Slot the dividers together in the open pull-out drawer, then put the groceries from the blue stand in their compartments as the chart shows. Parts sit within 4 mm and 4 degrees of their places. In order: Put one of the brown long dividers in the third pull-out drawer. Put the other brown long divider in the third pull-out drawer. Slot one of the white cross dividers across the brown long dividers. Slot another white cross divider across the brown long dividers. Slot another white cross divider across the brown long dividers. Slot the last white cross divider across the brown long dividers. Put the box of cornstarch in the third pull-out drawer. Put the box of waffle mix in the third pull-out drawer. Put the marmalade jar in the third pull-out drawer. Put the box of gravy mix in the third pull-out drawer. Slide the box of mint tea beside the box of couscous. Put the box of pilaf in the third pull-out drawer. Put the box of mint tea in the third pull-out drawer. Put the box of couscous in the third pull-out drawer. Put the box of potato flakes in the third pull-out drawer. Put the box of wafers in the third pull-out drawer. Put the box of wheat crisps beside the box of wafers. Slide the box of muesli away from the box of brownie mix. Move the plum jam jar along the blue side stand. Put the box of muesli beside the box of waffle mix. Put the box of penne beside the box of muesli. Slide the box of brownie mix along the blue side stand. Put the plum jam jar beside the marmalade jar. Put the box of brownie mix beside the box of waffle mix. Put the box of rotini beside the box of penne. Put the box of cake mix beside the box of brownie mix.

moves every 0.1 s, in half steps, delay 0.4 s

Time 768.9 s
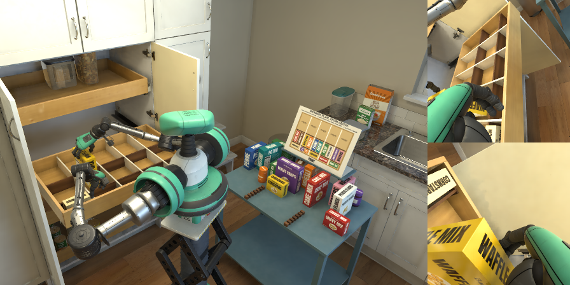C530 R336755636468588535426500433047t515516624i524577626m507578625r490543556l478542551e447735647 L376753564480598506470500405057t515489624i524417625m507418625r490460566l479461559e399726461

R502516498
R502504498
hold
hold
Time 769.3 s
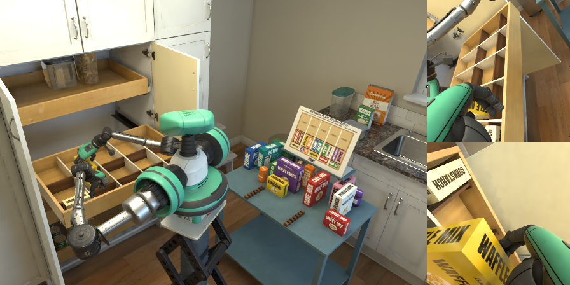C530 R336769636468588535426500433047t515516624i524577626m507578625r490543556l478542551e449741646 L376753564480598506470500405057t515489624i524417625m507418625r490460566l479461559e399726461

R504496500
R506494501
R504498500
R502502500
hold
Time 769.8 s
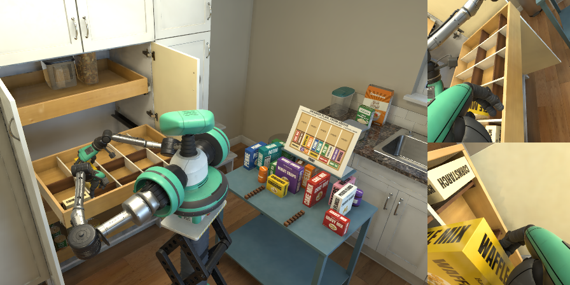C530 R336771636468588535426500433047t515516624i524577626m507578625r490543556l478542551e450742646 L376753564480598506470500405057t515489624i524417625m507418625r490460566l479461559e399726461

hold
hold
R502504500t502523495i499488498m499488497 Lt500504500i500495500m500495500
Rt500501500i500500501m500500501
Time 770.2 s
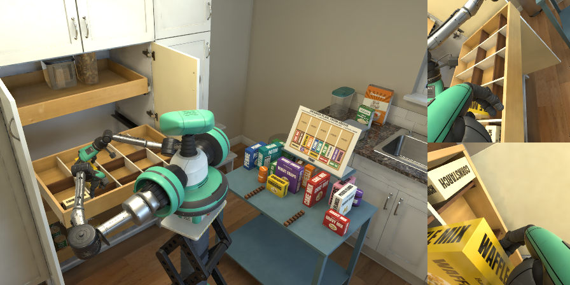C530 R337771636467588535426499433047t515516624i523577626m507578625r490543556l478542551e450742646 L376753564480598506470500405057t515489624i524417625m507418625r490460566l479461559e399726461

Rt500499500i500501500m500501500 Lt500504500
Rt500499500i500501500m501501500 Li500499500
Rt501499500i500502500m500501500
Rt501499500i500502500m500502500
Rt501492499i500508499m500508499r500498504l500499503
R500500500t500494500m500509499r500499504
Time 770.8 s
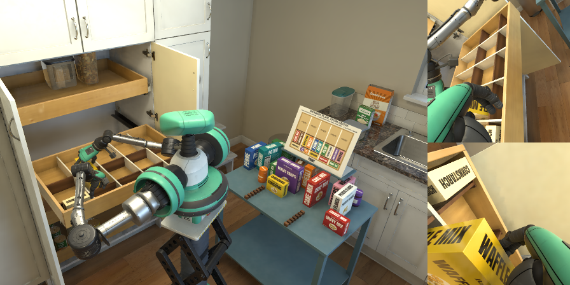C530 R337771636467588535426499432052t514513624i523580626m506580626r490543556l478542551e450742646 L376753564480598506470500405065t515493624i524413625m507413625r490460566l479461559e399726461

Rt500497501i500504500m500504500r500498507l501498506
Ri500498500m500499500
Rt500502500m500497500r500500503l500500503
Rr500500502l500500502
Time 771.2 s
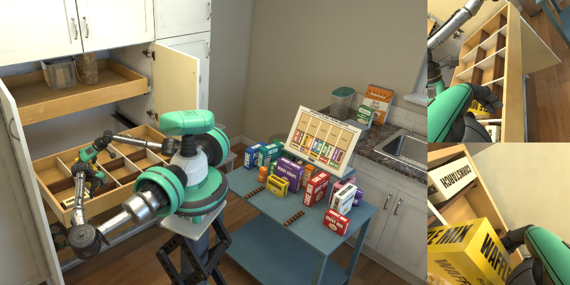C530 R337772636468588535426500433062t515509624i523585625m507585625r490542558l478541552e450743646 L376753564480598506470500405066t515494624i524413625m507413625r490460566l479461559e399726461

R500498500r500500502l500500502
Rm500499500
Rr500500502
hold
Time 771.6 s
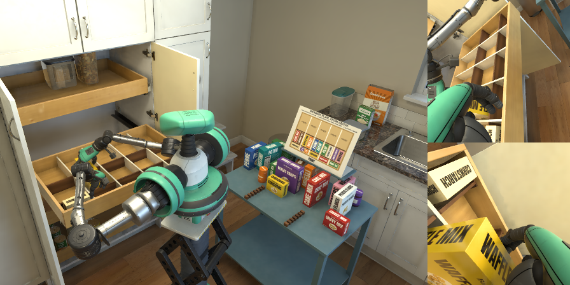C530 R337772636468588535426500433063t515508625i523585625m507586625r490541563l478540557e450743646 L376753564480598506470500405066t515494624i524413625m507413625r490460566l479461559e399726461

R500486500 L491500511498498496500
R500466500 L472502529497492490500
R506442503498504500500 L452506551496488483500
R515426506496508498500 L438508563495484477500
R532434516492516497500 L440506563495484477500
R554462524488526497500 L452506551496486483500
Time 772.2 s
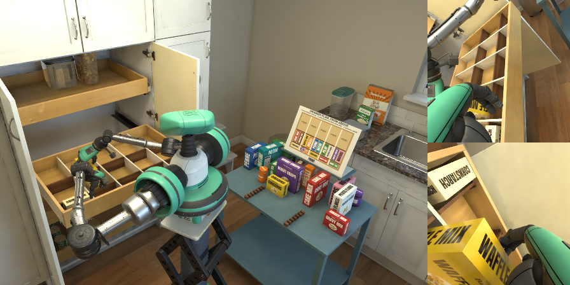C530 R337770636468588535426500433061t515509624i523585625m507585625r490541566l478539559e450742646 L375753566482598506471500404066t515494624i524413625m507413625r490460566l479461559e398727462

R571490530484534496500 L472504533497492490500
R575496529484536498500 L488500515
R575498529484536496500
R573500529482536496500
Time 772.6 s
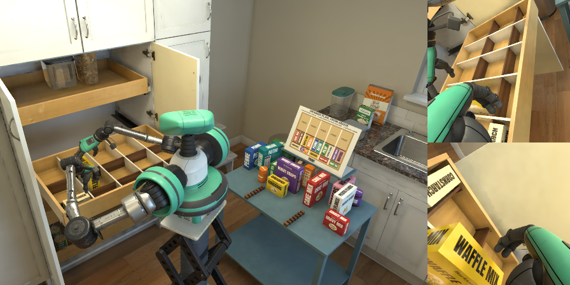C530 R341757638471590534421498439061t515509624i523585625m507585625r490541566l478539559e450739649 L364755577497600500481500402066t515494624i524413625m507413625r490460566l479461559e389733479

R573500531482538496500
R573500533482538496500e553514528
R575500533485536494500
R575500533483536494500
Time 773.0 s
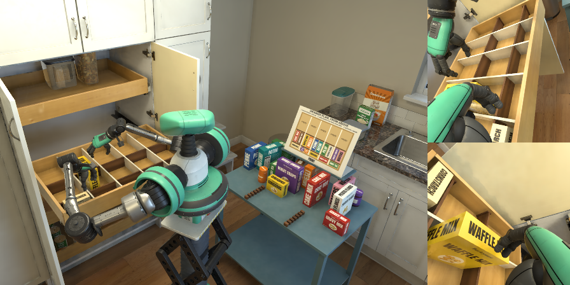C530 R357756644480594530408493460061t515509624i523585625m507585625r490541566l478539559e461744656 L361755580500600500483500401066t515494624i524412625m507413625r490460566l479461559e387734485

R575500531482536496500
R575500531482536496500
R575500531485536494500
R573500531483536494500
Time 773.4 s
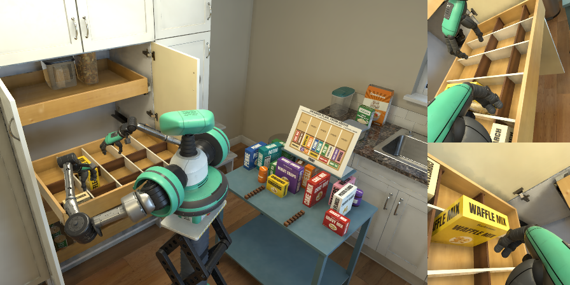C530 R372756650489597522401492486061t515509624i523585625m507585625r490541566l478539559e472748662 L361755580500600500483500401066t515494624i524412625m507413625r490460566l479461559e387734485

R573500531482536496500
R573500531482536496500
R565500528487532494500
R552500522489526495500
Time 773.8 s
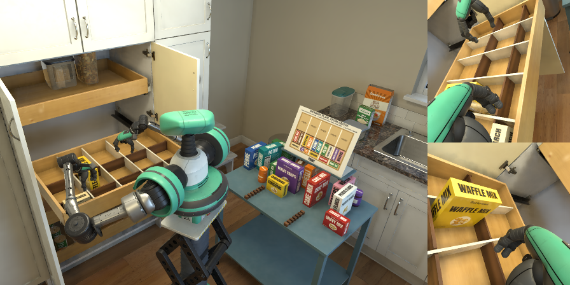C530 R388756656495599512401494512061t515509624i523585625m507585625r490541566l478539559e484751666 L361755580500600500483500401066t515494624i524413625m507413625r490460566l479461559e387734485

R533500514492516497500
hold
hold
R500500500
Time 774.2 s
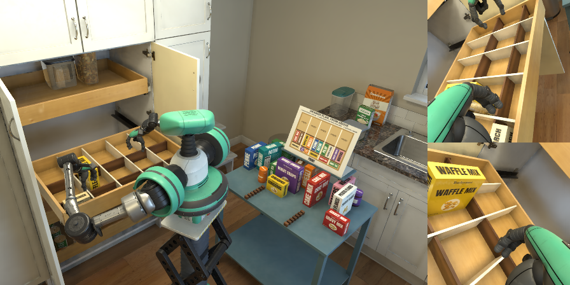C530 R402756661499600502407498536061t515509624i523585625m507585625r490541566l478539559e495751668 L361755580500600500483500401066t515494624i524413625m507413625r490460566l479461559e387734485

hold
B500500498
B499498491
B497496480
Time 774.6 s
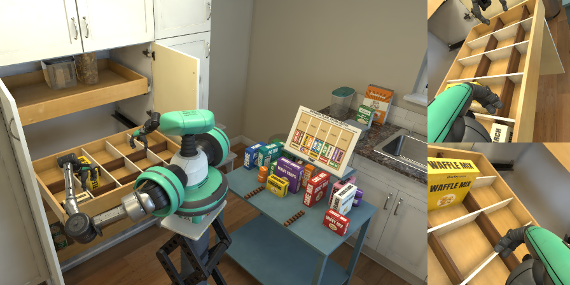C530 R405756662500600500408500540061t515509624i523585625m507585625r490541566l478539559e498751668 L361755580500600500483500401066t515494624i524412625m507413625r490460566l479461559e387734485

B494495468
B492494458
B491492449
B490490440
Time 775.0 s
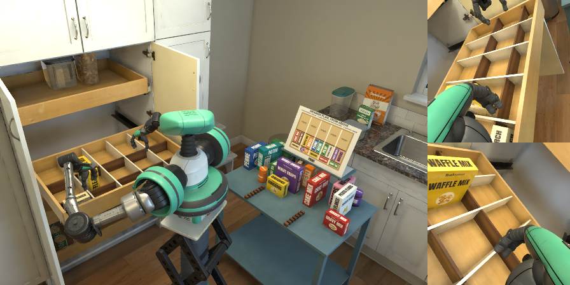C530 R407756663500600500409500542061t515509624i523585625m507585625r490541566l478539559e499751668 L362755582500600500482500402066t515494624i524413625m507413625r490460566l479461559e386734486

B488489432
B487488426
B486487421
B486487417
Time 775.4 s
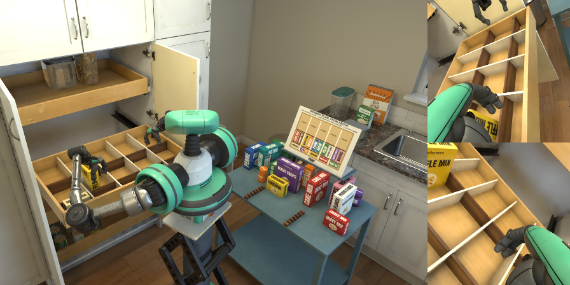C530 R425756673500600500415500553061t515509624i523585625m507585625r490541566l478539559e515751666 L371755598500600500469500405066t515494624i524413625m507413625r490460566l479461559e383734498

B485487415
B485487415
B485486416
B486487419
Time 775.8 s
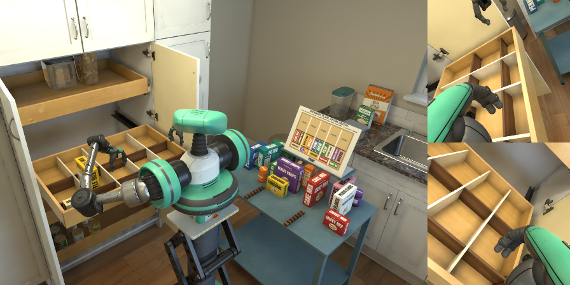C530 R458756684500600500428500570061t515509624i523585625m507585625r490541566l478539559e544751659 L389755623500600500450500414066t515494624i524413625m507413625r490460566l479461559e380734521

B486488423
B487489429
B489489436
B491491444
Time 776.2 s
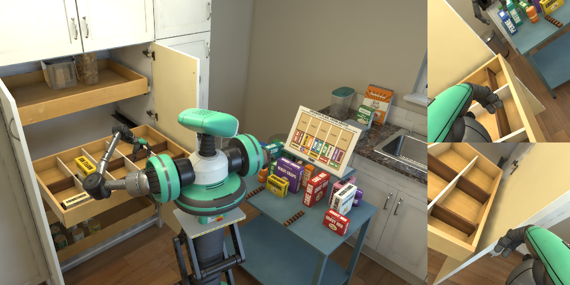C530 R498756687500600500447500585061t515509624i523585625m507585625r490541566l478539559e575751642 L416755644500600500431500428066t515494624i524412625m507413625r490460566l479461559e382734548

B492492453
B494494463
B496495474
B497498485
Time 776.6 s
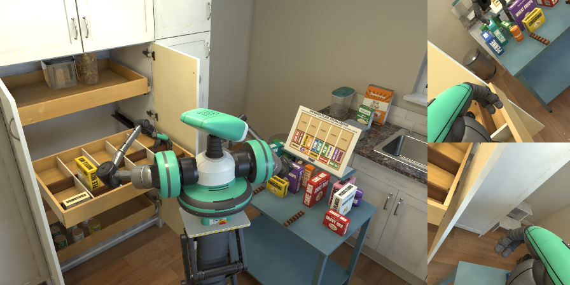C530 R530756683499600500465500594061t515509624i523585625m507585625r490541566l478539559e597751623 L441755657500600500418500443066t515494624i524412625m507413625r490460566l479461559e390734570

B499499493
B502499491
B505498482
B506497470
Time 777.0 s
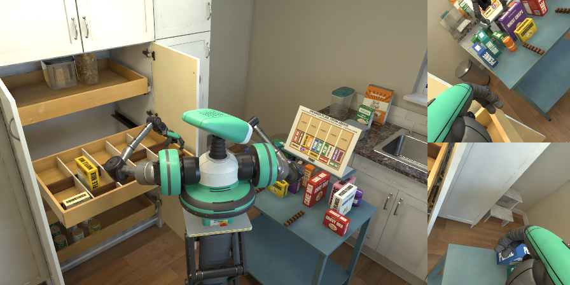C530 R546756679499600500474500597061t515509624i523585625m507585625r490541566l478539559e609751610 L455755661500600500413499451066t515494624i524412625m507413625r490460566l479461559e396734582

B509495460
B511494450
B513493441
B514493433
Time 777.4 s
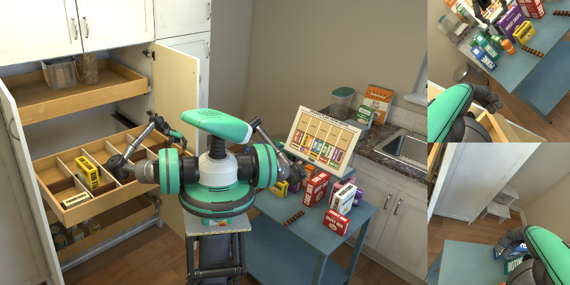C530 R550756678500600500478500597061t515509624i523585625m507585625r490541566l478539559e610751608 L458755664500600500411500455066t515494624i524413625m507413625r490460566l479461559e397734586

B516492426
B516491421
B517490418
B518490416
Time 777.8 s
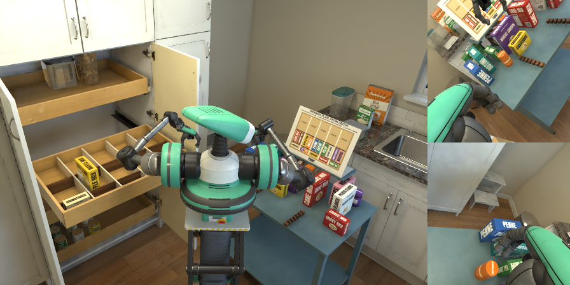C530 R571756676500600500493500600061t515509624i523585625m507585625r490541566l478539559e618751598 L478755676500600500405500469066t515494624i524413625m507413625r490460566l479461559e404734605

B518490415
B517489416
B517490419
B516491424
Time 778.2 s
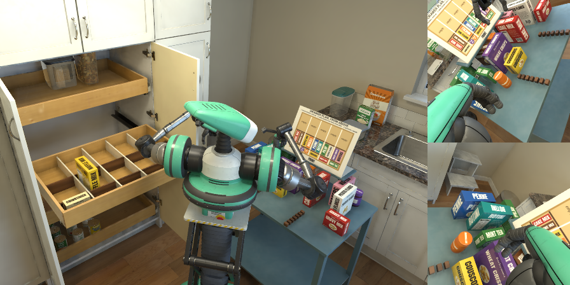C530 R599756667500600500515500599061t515509624i523585625m507585625r490541566l478539559e628751581 L509755688500600500400500491066t515494624i524413625m507413625r490460566l479461559e421734635

B515492430
B514493436
B512494444
B510495454
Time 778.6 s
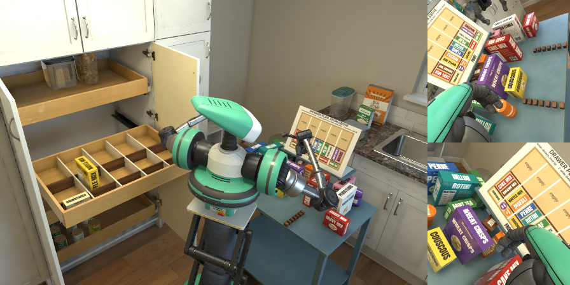C530 R627756651499600500538500593061t515509624i523585625m507585625r490541566l478539559e635751560 L544755692500600500401500514066t515494624i524412625m507413625r490460566l479461559e446734661

B508496464
B505497475
B502498486
hold
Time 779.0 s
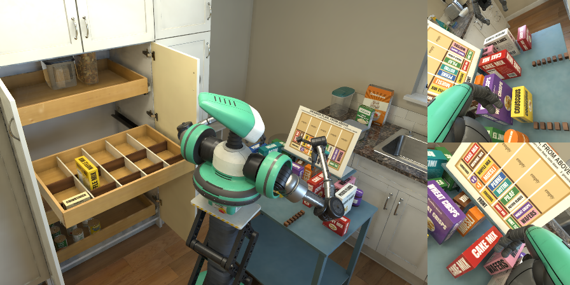C530 R644756635499600500553500585061t515509624i523585625m507585625r490541566l478539559e636751543 L570755690499600500405500531066t515494624i524412625m507413625r490460566l479461559e469734677

hold
hold
hold
hold
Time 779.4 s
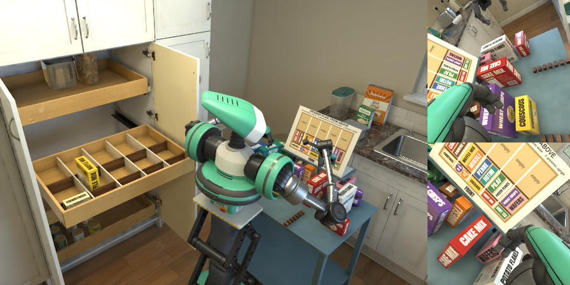C530 R650756628499600500559500581061t515509624i523585625m507585625r490541566l478539559e636751536 L579755688499600500407499537066t515494624i524412625m507413625r490460566l479461559e480734683

hold
hold
hold
R511518489500502500500 L505522511
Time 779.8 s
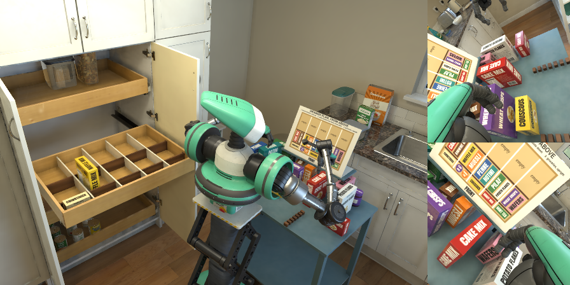C530 R649756628500600500559500581061t515509624i523585625m507585625r490541566l478539559e636751536 L579755688500600500407500537066t515494624i524412625m507413625r490460566l479461559e480734683

R527540479500506500500 L511546523500498500500
R540560468500510500500 L518570532500496500500
R549570461500510500500 L522578539500496498500
R551576458500512500500 L523586543500496500500
R551576458500512500500 L523588545500496500500
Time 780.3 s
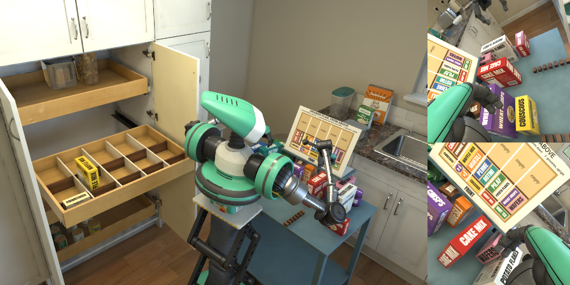C530 R650757627500600500559500581061t515509624i523585625m507585625r490541566l478539559e636751534 L579756688500600500407500537066t515494624i524412625m507413625r490460566l479461559e480734683

R549576459500512498500 L523588545502494500500
R551576460500512498500 L521588545502494498500
R551576460500512498500 L520586539
R549576459500510500500 L516584532500496498500
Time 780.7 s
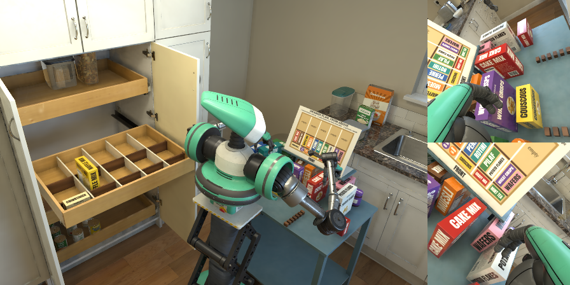C530 R659771620499600500564500577061t515509624i523585625m507585625r490541566l478539559e632753523 L583772696500600499406500535066t515494624i524412625m507413625r490460566l479461559e484740681

R545578463500510500500 L512568521
R538576468500510500500 L505552511
R522566480 L502528502
R511550491 L500510500502500500500
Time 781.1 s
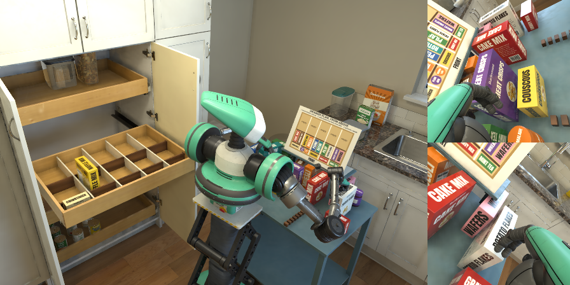C530 R669786611500600500571500571061t515509624i523585625m507585625r490541566l478539559e628754514 L588790705500600499405500532066t515494624i524413625m507413625r490460566l479461559e491745679

R502526498
R500508500
R500500500
hold
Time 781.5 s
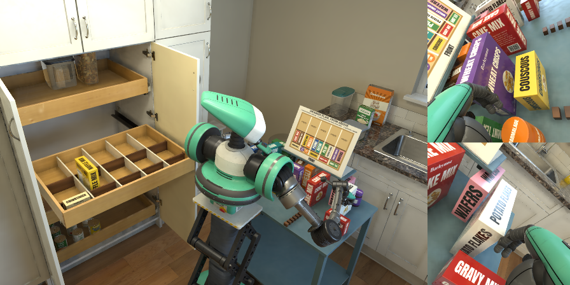C530 R677802605499600500575500567061t515509624i523584625m507585625r490541566l478539559e624756511 L590802707500600499405501530066t515494624i524412625m507413625r490460566l479461559e495748677

R500504500 L500502500
R500522500 L500522500
R498544498498502498500 L500544500502498498500e503510494
R498554498 L500554500e505512493
R500548500 L500546500
